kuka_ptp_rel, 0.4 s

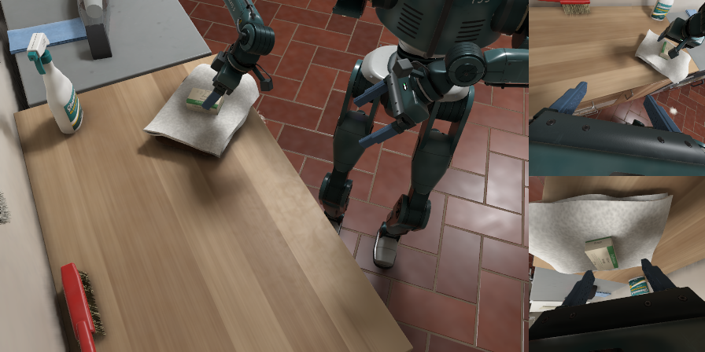R joints 68 90 -75 130 58 -102 122, 322 -476 136, 6 -53 -84, 99 11 0, 84. L joints 112 23 -101 109 -84 38 -162, 423 -100 266, 21 -67 -71, -95 -31 0, 101. Torso joints 450. Camera 1099 -91 940, -57 -18 -80, -32 95 2

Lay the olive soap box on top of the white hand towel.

R: PTP_REL {A1 10.18, A2 -9.79, A3 2.45, A4 -8.24, A5 9.48, A6 -6.58, A7 -5.37}
L: PTP_REL {A1 -0.05, A2 0.02, A3 -0.08, A4 0.04, A5 -0.12, A6 -0.08, A7 0.06}
